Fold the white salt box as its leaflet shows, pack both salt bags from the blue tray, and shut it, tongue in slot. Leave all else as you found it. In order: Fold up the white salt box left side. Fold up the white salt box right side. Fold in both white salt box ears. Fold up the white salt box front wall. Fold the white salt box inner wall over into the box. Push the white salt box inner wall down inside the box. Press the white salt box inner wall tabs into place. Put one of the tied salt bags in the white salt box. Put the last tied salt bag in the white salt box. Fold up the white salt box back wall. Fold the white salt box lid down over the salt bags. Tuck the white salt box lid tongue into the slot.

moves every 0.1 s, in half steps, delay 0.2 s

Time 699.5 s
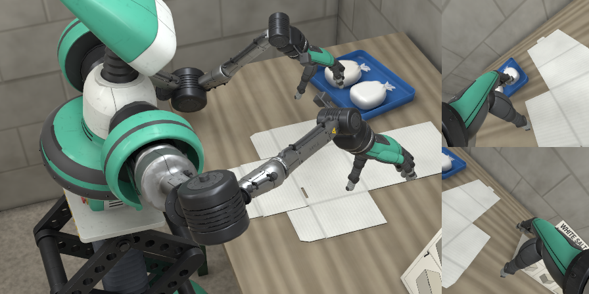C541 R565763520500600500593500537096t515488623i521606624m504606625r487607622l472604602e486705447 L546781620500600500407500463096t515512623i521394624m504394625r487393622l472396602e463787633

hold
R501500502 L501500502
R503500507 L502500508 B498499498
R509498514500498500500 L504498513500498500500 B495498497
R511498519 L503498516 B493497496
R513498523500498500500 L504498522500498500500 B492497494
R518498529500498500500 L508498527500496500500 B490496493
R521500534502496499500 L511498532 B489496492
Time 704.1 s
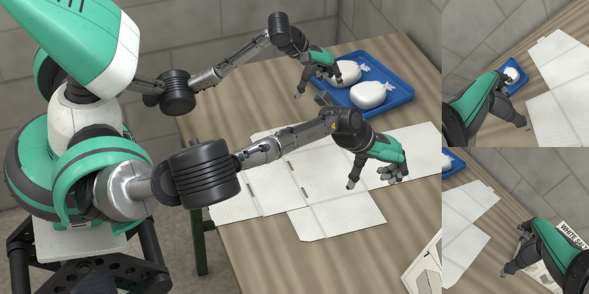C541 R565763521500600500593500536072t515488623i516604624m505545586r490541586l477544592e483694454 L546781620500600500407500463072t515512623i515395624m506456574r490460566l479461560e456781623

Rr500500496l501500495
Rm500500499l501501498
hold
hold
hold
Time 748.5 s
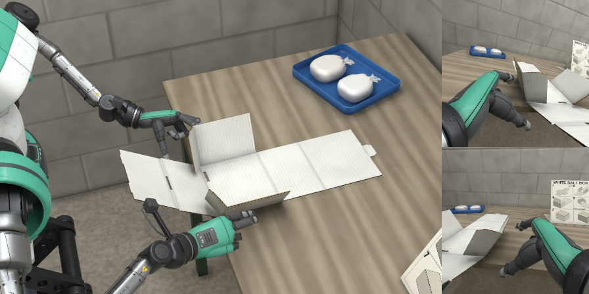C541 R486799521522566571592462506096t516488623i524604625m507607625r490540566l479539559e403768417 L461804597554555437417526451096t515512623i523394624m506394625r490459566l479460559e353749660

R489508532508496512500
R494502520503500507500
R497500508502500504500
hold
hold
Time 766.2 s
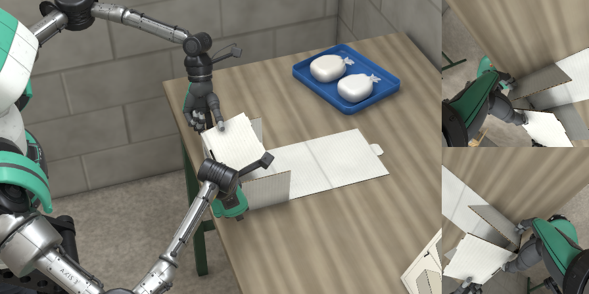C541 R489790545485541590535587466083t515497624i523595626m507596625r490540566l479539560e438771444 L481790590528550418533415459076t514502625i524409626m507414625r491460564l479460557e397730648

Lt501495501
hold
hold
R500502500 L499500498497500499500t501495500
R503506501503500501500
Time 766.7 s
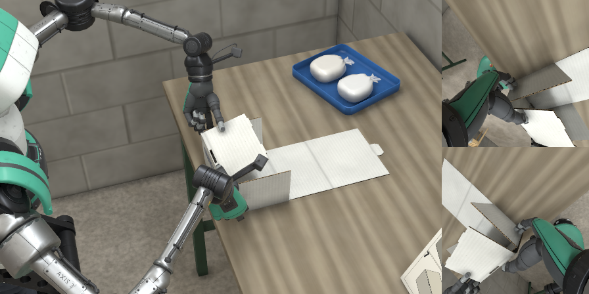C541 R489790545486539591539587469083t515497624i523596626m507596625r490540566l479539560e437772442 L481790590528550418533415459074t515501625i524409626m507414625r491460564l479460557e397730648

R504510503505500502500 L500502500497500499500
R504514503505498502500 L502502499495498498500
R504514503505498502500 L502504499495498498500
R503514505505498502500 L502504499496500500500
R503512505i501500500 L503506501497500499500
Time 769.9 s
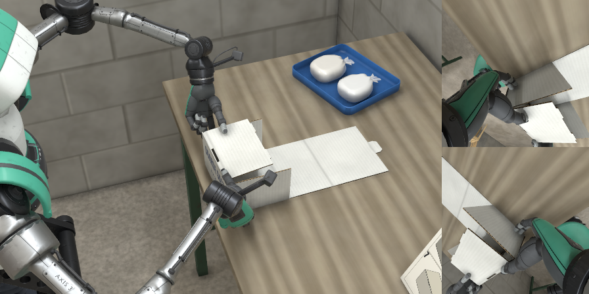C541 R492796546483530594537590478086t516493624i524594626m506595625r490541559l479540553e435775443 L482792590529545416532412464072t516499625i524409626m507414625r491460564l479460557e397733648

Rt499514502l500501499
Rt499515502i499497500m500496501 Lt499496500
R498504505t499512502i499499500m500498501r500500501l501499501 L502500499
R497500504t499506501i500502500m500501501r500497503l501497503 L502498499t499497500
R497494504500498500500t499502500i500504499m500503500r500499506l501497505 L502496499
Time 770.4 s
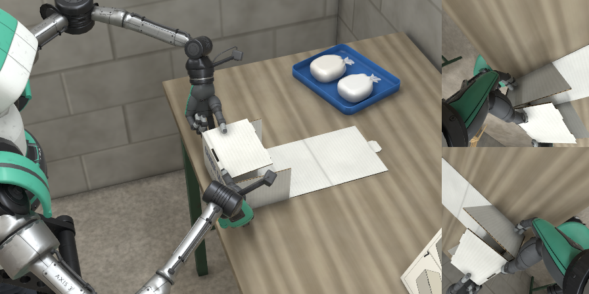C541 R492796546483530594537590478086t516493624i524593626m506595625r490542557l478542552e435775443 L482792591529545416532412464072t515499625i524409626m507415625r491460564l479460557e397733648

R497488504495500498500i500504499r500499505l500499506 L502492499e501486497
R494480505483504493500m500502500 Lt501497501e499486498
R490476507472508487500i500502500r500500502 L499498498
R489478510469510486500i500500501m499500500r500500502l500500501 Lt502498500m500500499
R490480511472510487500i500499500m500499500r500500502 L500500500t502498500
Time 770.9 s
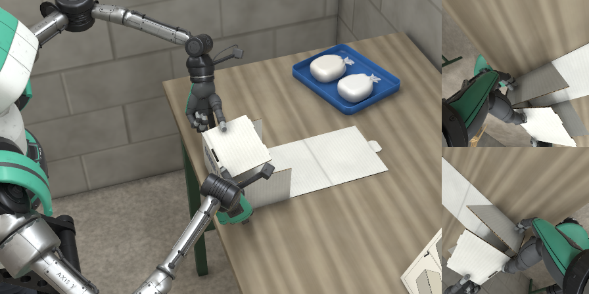C541 R491793546484536592539588472088t515495624i524598625m506599625r490540563l479539558e437773444 L482791591529545416532412464072t513499625i524409626m507415626r491460564l479460557e397731648

R494488510481506493500 Lt503498500m500499500
R497496508492502497500r500500501
R497498508 Lt503499501
R497498508
R496498506
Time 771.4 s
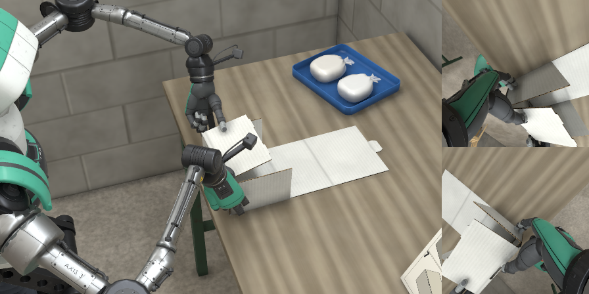C541 R489790548494555583544576452088t515495624i524599625m506599625r490540566l478539559e442770449 L482791590529546416532413464073t514499625i524409626m507414625r491460564l479460557e397731648

R497498504
Ri499499501 Lt502499500
Ri499498501 Lt501499500
Rm500498500
Lt500498500
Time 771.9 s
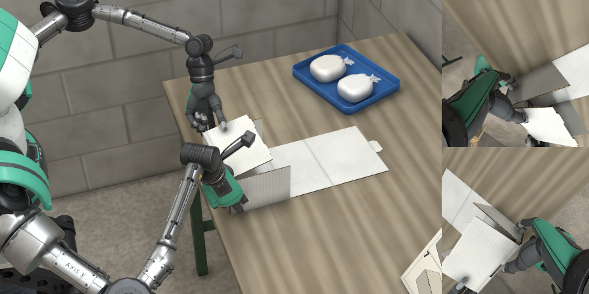C541 R489790550494555583544576452089t515495624i524599625m506599625r490540566l478539559e443770450 L482791591529546416532413464073t516500626i524409626m507414625r491460564l479460557e397731648

hold
R503502501
R504504503i500498500m500498500 L499500498503500501500t500498500m501501500
R506508504503500501500
R508510503i501499500 L502500499
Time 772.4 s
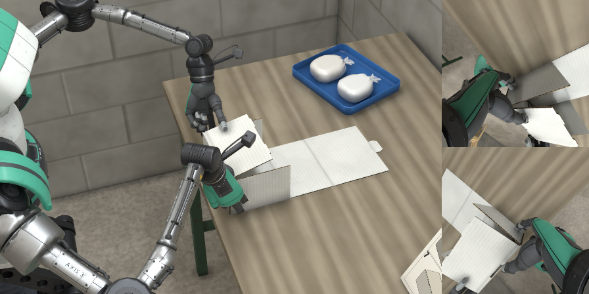C541 R489790550494555583544576452087t515495624i523598626m506598625r490540566l478539559e443771450 L482791590529546416532413463074t515500625i524409626m507414625r491460564l479460557e397731648

R508512503 Lt500498500
R505512502i501500500 L500502500
R504512503 L500502500m499501500
R502512504i500501500m500501500 Lm499500500
R502512504
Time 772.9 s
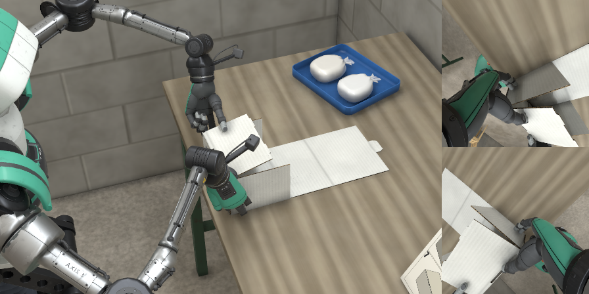C541 R491793550494555584544577453087t515495624i524597625m506597625r490540566l478539559e442771451 L482791590529547416532413463074t515500625i524409626m507415625r491460564l479460557e397731648

R502514504m500501501
R502512504t500504501
R502508504t500507502
Rt499509502
R502506504t499510502i499500500
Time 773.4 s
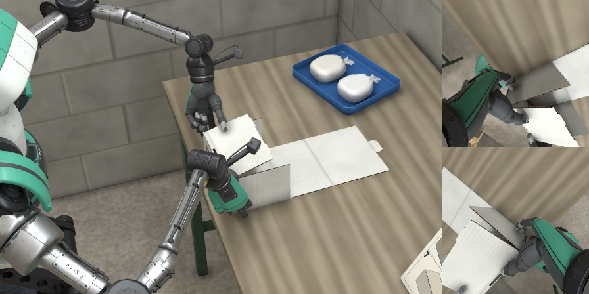C541 R491795550494554584544577454094t515489623i524598625m506599626r490540566l478539559e442772451 L482791590529547416532413463074t515500625i524409626m507414625r491460564l479460557e397731648

Rt500512503
Rt500513503 Lt499498501
Rt500514503m500499500
R499502503t500515503
R498498501t500511503i500498501 L503504501
R498492501t500511502i500495501m500496500r500501498l501500498 L503506501501500502500
R500490500496500500500t500509502r500500497 L503508501503500501500t500498500
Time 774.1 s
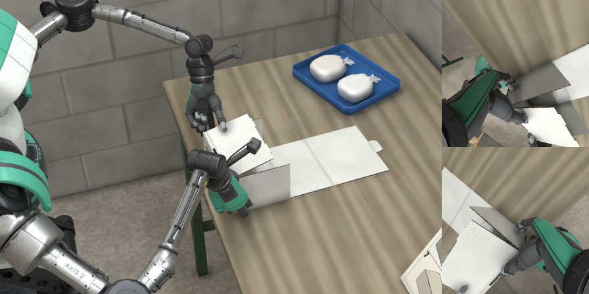C541 R491794551494554584544577454092t515492624i523599625m506599626r490540566l478539559e442772451 L482791590529547416532413463074t514500625i524409626m507414625r491460564l479460557e397731648

R500492500t500507501m500496500r500500497l501500497 L501510502
Rm500497500r500500497 L499512503t501497500
Ri500497500l500501498 L501514502
R501502502i500496500m500497500r500501498e503494496 L501518502t502494500
R501504502t501505500i500497500m500498500r500501498l500501498 L500518500
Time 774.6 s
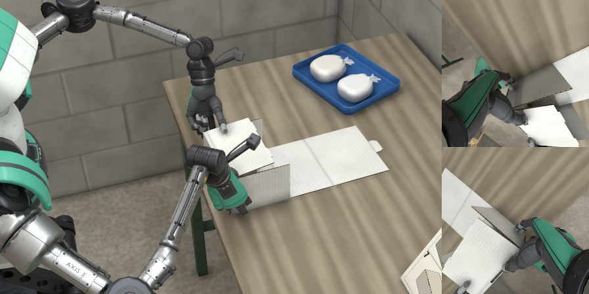C541 R491792550494555583544576453084t515497625i523596626m506597625r490540562l479539556e443771451 L482793591529547417533413462076t513503624i524409626m507414625r491460564l479460557e398731647

R503506501t501504500i500498500m500499500 L502518499t502492501
R503510501t501503500i500499500 L502514499t502490502
R503514501t500502500i500500501m500501500 L500512500501500502500t503488502
R503520501i500501500r500500501l500500501 L502510499t503486503
R501522502t500504501r500500502l500499502 Lt504484503
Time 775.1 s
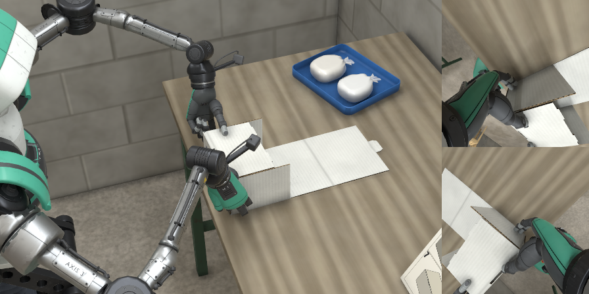C541 R491793550494555583545576453085t515495624i523595626m506596625r490541560l479540554e443771451 L483795591529547417532413462081t513507623i524409626m507414625r491460564l479460557e398733647

R501524502m500501500 Lt504482503
R502526504t498507502r500500502l500499502 L502510499t504481503
Ri500501500 Lt504480502
R503518505t498511502r500500502l500500502 Lt504479502
Lt505478502
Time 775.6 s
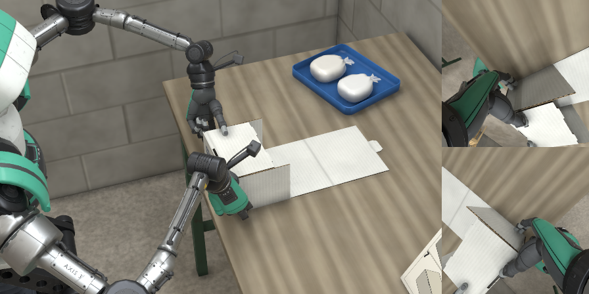C541 R491796550494554584544577454096t518485622i523596625m506597625r491541562l478539556e442772450 L483795591529546416532413463079t513506624i524409626m507414625r491460564l479460557e398733647

R501514506t497513503i500502500m500501500r499500502l500500502 Lt505478502
Rt496514503r499500502 Lt505477502
Rt496516503 Lt505476502
Rt496518503r500499501l501500501 Lt505475502
Rt495520504 L503510501t505474502
Rt495522503 L503508501
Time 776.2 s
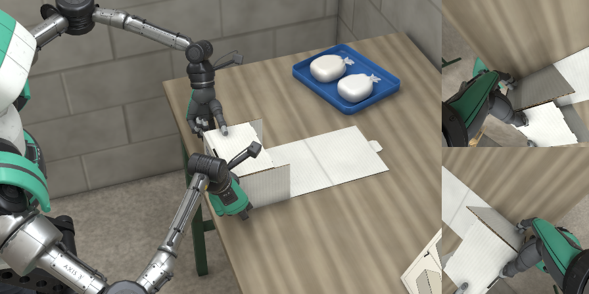C541 R491796550493553585544578455096t517486622i524599625m506598625r490541565l478539559e442772450 L483795591529546416531413463078t514505624i524409626m507414625r491460564l479460557e398733647

Rt495523503 L503504501t505474501
R502516504t495525503 L503500501504500505500m501502500
Rt495526503 L503498501t504476500
R504518503t494526503 L503500501m500503500
Rt494527502 L504502503
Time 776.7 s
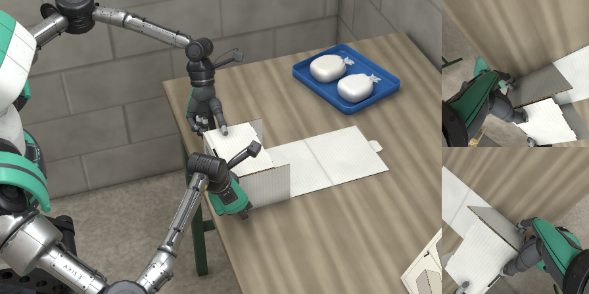C541 R491795550493552585544578455095t517488623i524599625m506599625r490540566l479539560e442772450 L482793590529547417532413462072t516497625i524409626m507412625r491460564l479460557e398732647

Rt494529502 Lt502483500m499505500
Rt495530502 L503506505501500502500t501485500
Lt501486500m499506500
Rt495530502i500499500 Lt501488500
Lt500489500m499505499
Rt494530502 Lt500490500m499505499
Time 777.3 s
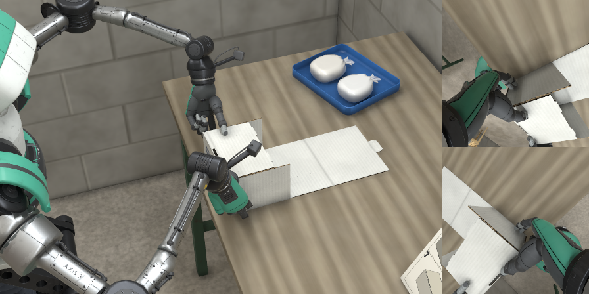C541 R491795550493552585544578455094t515490623i524599625m506599625r490540566l479539560e442772450 L482792590528548417532414461068t516494626i524409626m507413626r491460564l479460557e398731647

R503520501t494531502m500498500 L502506504t500491501
R503518501i500499500 L502504504t500491501m500504500
R503514501490502498500t494530502 L504500503t499492501
R503510501t495529503m500498501 L504496503t499493500
R502508499 L504496503t499494500
R502508499t496527502 L503496501t499496500
R502510499t496525502m500499500 L503498501t500498500m500501500
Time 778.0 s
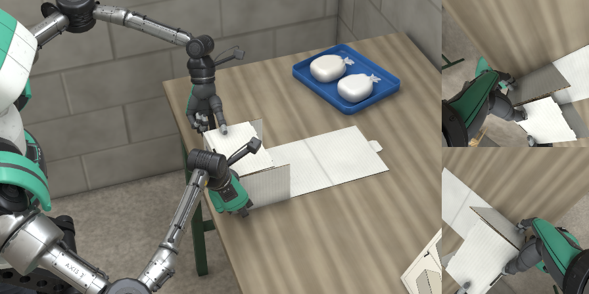C541 R491794550494554584544577454091t513492624i524598625m506598625r490540566l479539560e442772451 L482791591528549417533414461066t515494626i524409626m507416625r491460564l479460557e398731647

R502512499t497524502 L501500502t500499500m501500500
Lt500500499m500499500
Rt498523502 Lt500501499m500498500
Lt500501500m500498500
Rt499522502 Lt500501500m500498500
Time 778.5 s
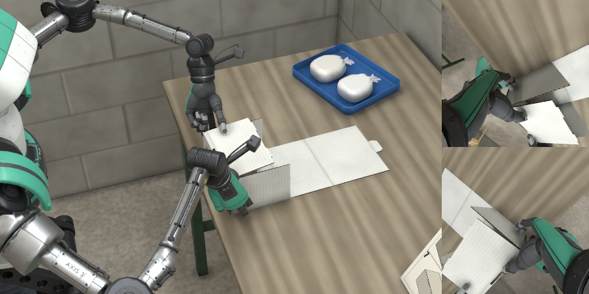C541 R491793551494554584544576453088t513495624i524598625m506598626r490540566l479539560e443771451 L482791591528548417533414461068t515495625i524409626m507416625r491460564l479460557e398731647

Lt500501500
Rt499522502 Lt500501500
Rm500499499 L504502500t500501500
Rt500522502 Lt501502500
hold
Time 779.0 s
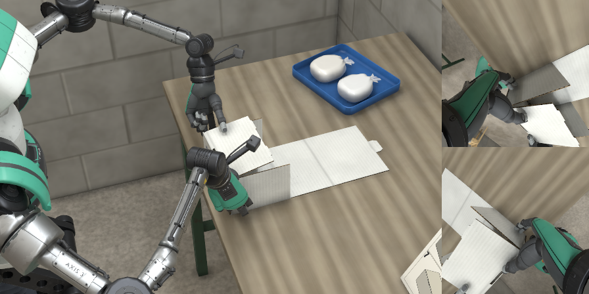C541 R491793551494554584545576453088t513495624i524598625m506598626r490540566l479539560e443771451 L482791591528548417533414461072t514498625i524409626m507414625r491460564l479460557e398731647

L503502501
Rt500521502m500500501
hold
Rt500521502
R502512499t501521502
R499512498494502501500
R499510498493502499500
R499510498
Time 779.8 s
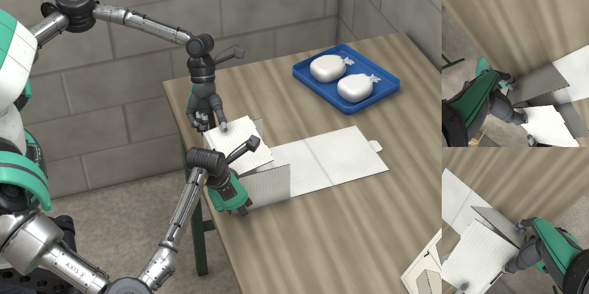C541 R491793551494555584545576453088t514495624i524598625m506598625r490540566l479539560e443771451 L482791591528548417533414461074t515500625i524409626m507414625r491460564l479460557e398731647

hold
R501512497
Rt499519501
Rt498519501
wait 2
R503512496496502500500
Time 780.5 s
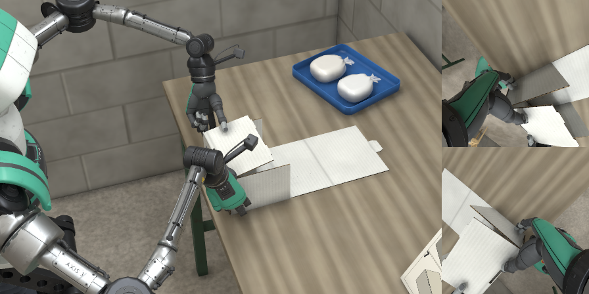C541 R490793550495556583545575452087t516496624i524598625m506598626r490540566l479539560e443771451 L483791591528548417533414461074t515500625i524409626m507414625r491460564l479460557e398731647

Rt497518502
R500510496493502499500
hold
R498510496t496518501
R498510496
hold
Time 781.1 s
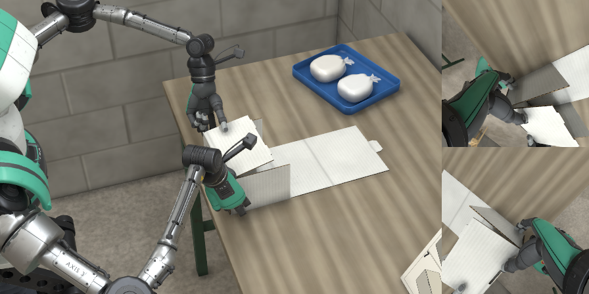C541 R490793550496557582545574450087t516496625i524598625m506598626r490540566l479539560e443771451 L483791591528548417533414461074t514500625i524409626m507414625r491460564l479460557e398731647

R501510497496500500500t495517501 Lt501499500
hold
Rt494516501
Rm500500499 Lt501499501
hold
Rt493516501 Lt501498501
R501512497t493515501
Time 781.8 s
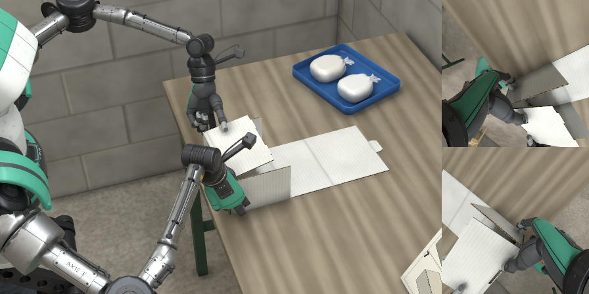C541 R490793550496558582544574450087t516496625i524598625m506598625r490540566l479539560e443771451 L483791591528548417533414461074t514501625i524409626m507414625r491460564l479460557e398731647

L501502497498500501500t501498500
R501514497 L501502497497500499500
R501514497498500501500 L503502496497500499500
hold
L502504499498498501500t501499500
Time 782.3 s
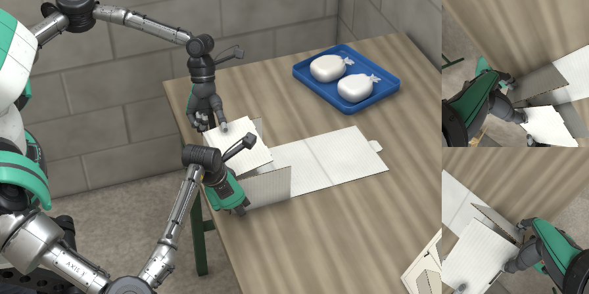C541 R490793550496557582544574450087t516495624i524598625m506598625r490540566l479539560e443771451 L482791591528547417532413462073t515500625i524409626m507414625r491460564l479460557e398731647

Rt493516502m500500501
R502512499
R502512499497498499500 Lt501499500
hold
Lm500501501
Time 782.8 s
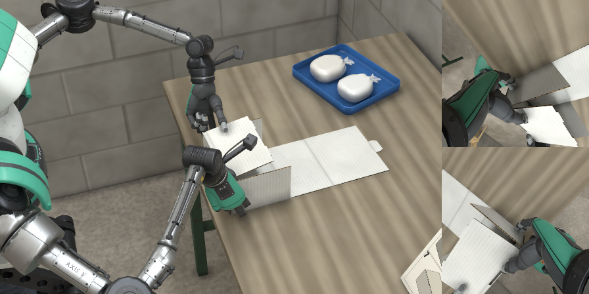C541 R490793550496557582544575450089t515494624i524598625m506599625r490540566l479539560e443771451 L483791591529547416533413463074t514500625i524409626m507414625r491460564l479460557e398732648

hold
L504504498
Rt495516501 L504510498
R502510499 L504516500
L504518500
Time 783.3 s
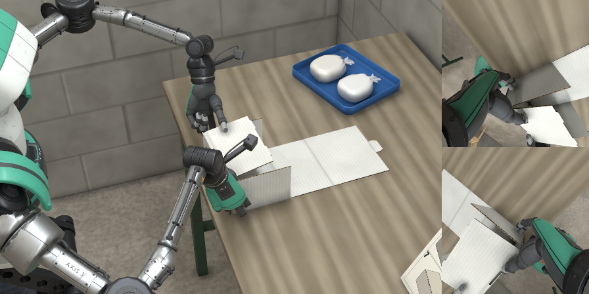C541 R490793550495556582544575451089t514494625i524598625m506599626r490540566l479539560e443771451 L483791591529547416533413463074t514500625i524409626m507415626r491460564l479460557e398732647

Rm500499499 L504518500t502498500
R502512499497500499500 L504518500m500499500
R504512500500500500500 L504516498500500500500t503495501m500499499
R504514500503498501500 L504514498497500499500t504492502
R504514503504496503500 L503512496496500500500t505489503
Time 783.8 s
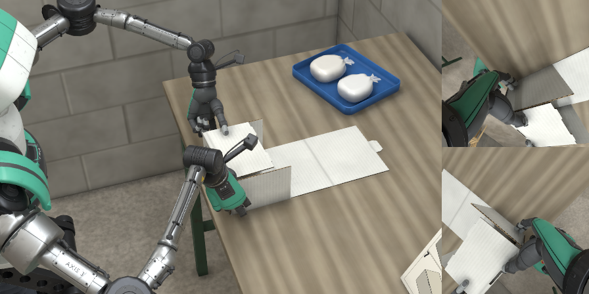C541 R490793550495557582544575451088t514495624i523598625m506598625r490540566l479539560e443771451 L483795591529546416532413463079t513506624i524409626m507415626r491460564l479460557e398734647

R504514505504496503500i501500501m500500501 L505510496496498500500t505487503
R506514504503498501500t496515502 L505510496496498502500t506485503
R506516504m501499501 Lt506484502m500501501
R508516503t498516501m501498501 Lt507483502
R509514505t498517502i500498500 Lt507482502
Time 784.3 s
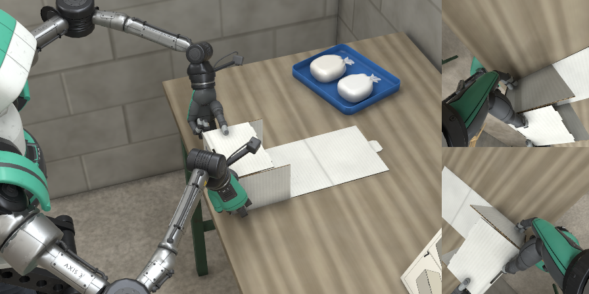C541 R491794550493553585544578455090t513495624i524600626m506600625r490540566l479539560e442772450 L483796591531542415531411467081t512507624i524409626m507413624r491460564l479460557e397735648

Rt499517502 Lt507481502
R506514504t500518502m500497501 Lt508480502m500503501
Lt508479502m500503502
Rt501519503 Lt508478502
Ri500498500 Lt508478502m499504501
Rt501520503 L506514495t508477502
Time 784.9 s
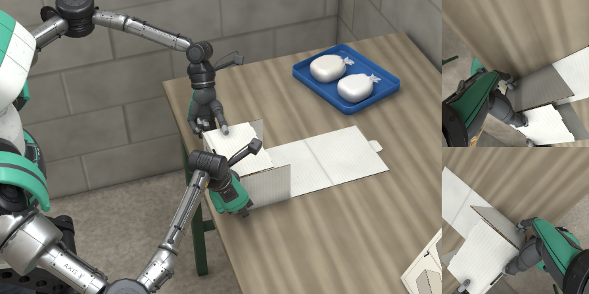C541 R491794550493553585544578455091t512492624i524599625m506599625r490540566l479539560e442772451 L483795591530542415530411467079t513505624i524409626m507412625r491460564l479460557e397735648

R504514505498500501500t502520503 Lt508476502m499505501
R504512505m501497500 L505510496499498503500t509475502
R504512503496502500500t502521502 L505506496502500504500t509474502m499506501
R503512501493504499500t502521502m500496500 L503500496504500505500t509474501
R502510499490504498500t503521503 L502496499507500505500t509474501m499508500
R499510498490504498500t503522503 L503494501510500506500m499509499
R499510498490504498500i500501500 L502494504510500506500
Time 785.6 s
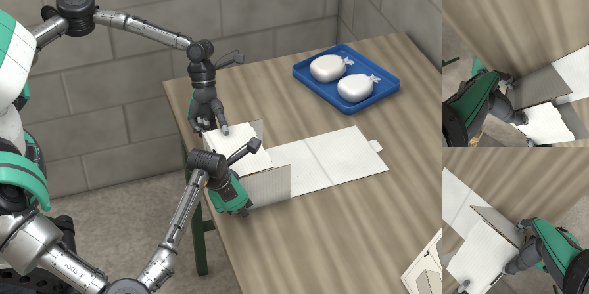C541 R491794550494554584544577454090t513492624i524598625m507598625r490540566l479539560e442772451 L483794591529544415530412464076t515501625i524409626m507411626r491460564l479460557e398734648

R501510497490502498500i500501500m500501500 L502496504507500505500t506482500m500506499e506486495
R502512499491502500500m500502500 L503500505t505485500
Rm500502500 L503502505t504488500m500502499
Rt499521502 Lt503490500m500501499
Lt503492500m501499500
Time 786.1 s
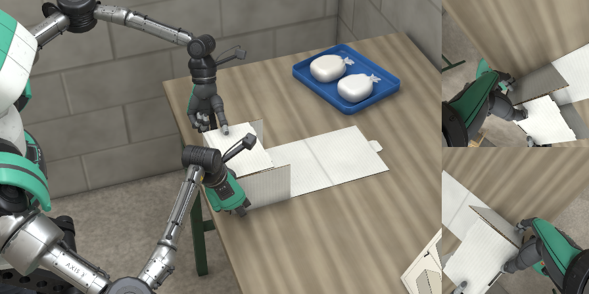C541 R490793550497558581545574449089t517494624i524598625m507597625r490540566l479539560e443771451 L483791590527551418532415458063t518492626i524409626m506418625r491460564l479460557e399731646

Rt498521502 Lt502494500m501496500
Lt501496500m500495500
Lt501498500
Rt498521502 Lt500499500
Rt497521502 L502504504t500500499
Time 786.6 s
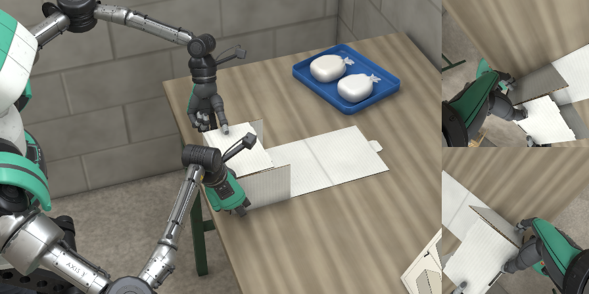C541 R490793550497558581545574449089t516494624i524598625m507598625r490540566l479539560e443771452 L483791591527551418533415458065t518492626i524409626m507415625r491460564l479460557e399731646

R502512499 L502500504t500501500
R499512498 L501496502t499502500
R499512498 L500492500t499502500
R499512498 L502494499t499502500
L504496500t499502500
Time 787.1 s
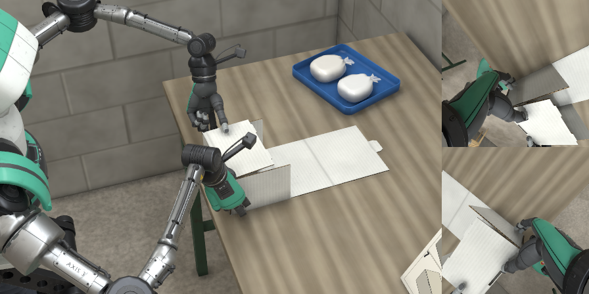C541 R490793550497558581545574449088t516495625i524598625m507598625r490540566l479539560e443771451 L483791591527551418533415458069t516496626i524409626m506414625r491460564l479460557e399731646

R501512497t496520501 Lt499502500
L502500499t499502500
hold
hold
hold
